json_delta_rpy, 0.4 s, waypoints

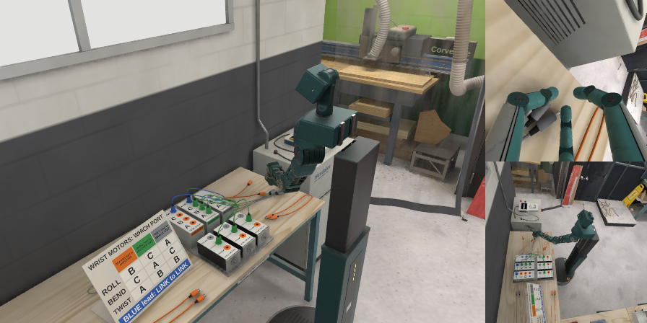R 469 -427 39, -18 -64 -74, -93 -12 33, 28, tips 0 -23 152, 19 11 152, -19 11 152. Base. Camera -559 1183 1252, 56 -67 -48, -78 -63 -2

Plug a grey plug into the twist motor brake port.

{"arm": {"position": {"x": -11.9, "y": 22.5, "z": 5.0}, "rotation": {"roll": -0.2, "pitch": 0.4, "yaw": -8.2}, "thumb": {"thumb_x": 0.0, "thumb_y": -0.1, "thumb_z": 0.0}, "index": {"index_x": 0.2, "index_y": 0.1, "index_z": 0.0}, "middle": {"middle_x": 0.1, "middle_y": 0.5, "middle_z": 0.0}}, "base": {"forward": -0.1, "left": 0.0, "turn_left": 0.0}}
